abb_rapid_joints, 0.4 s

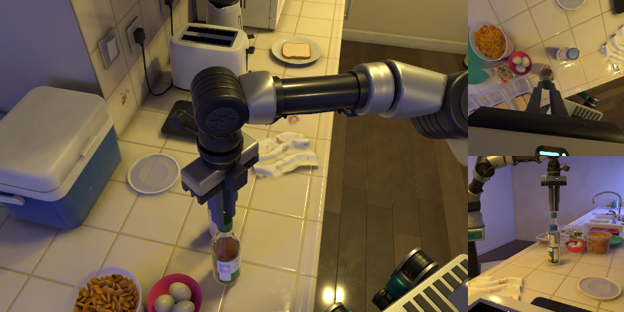R joints 72 51 66 58 -45 93 -124, 460 -412 259, 0 0 -100, -97 -23 0, 19. Torso joints 259. Camera 639 -72 853, -34 -57 -75, -86 52 -1
MoveAbsJ [71.5,51.4,65.5,58.3,-45.4,92.9,-124.0], vmax, fine, tool0;
g_MoveTo 18.7;
Set_torso [258.8];

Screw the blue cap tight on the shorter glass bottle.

MoveAbsJ [71.9,51.0,63.8,59.9,-44.2,91.0,-115.8], vmax, fine, tool0;
